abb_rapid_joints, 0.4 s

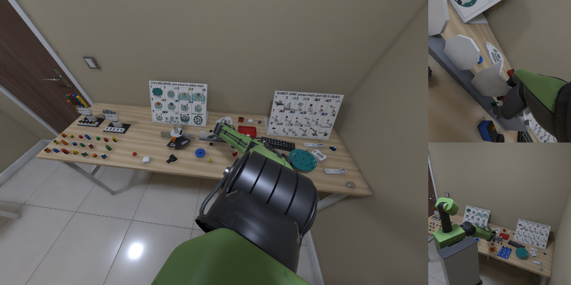R joints 4 47 58 -64 52, 331 -677 40, -38 -22 -90, 43 -90 4, 7, tips 15 31 124, 16 62 125, 7 44 74, -10 41 66. Torso joints 809. Base. Head -58 50. Camera 91 -66 760, 34 -54 -77, -85 -53 0
MoveAbsJ [4.1,46.6,58.1,-63.8,52.1], vmax, fine, tool0;
g_MoveTo 6.6;
Set_thumb [15.0,31.3,124.2];
Set_index [15.6,62.2,125.5];
Set_middle [6.5,43.6,73.8];
Set_ring [-10.0,40.5,66.2];
Set_torso [808.9];
Set_base [0.0,0.0,0.0];
Set_head [-57.9,50.0];

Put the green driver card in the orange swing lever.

MoveAbsJ [4.0,46.6,58.1,-63.8,52.2], vmax, fine, tool0;
g_MoveTo 1.4;
Set_thumb [15.0,36.3,124.2];
Set_index [15.6,57.2,125.5];
Set_ring [-10.1,40.5,66.3];
Set_base [0.2,0.0,0.0];
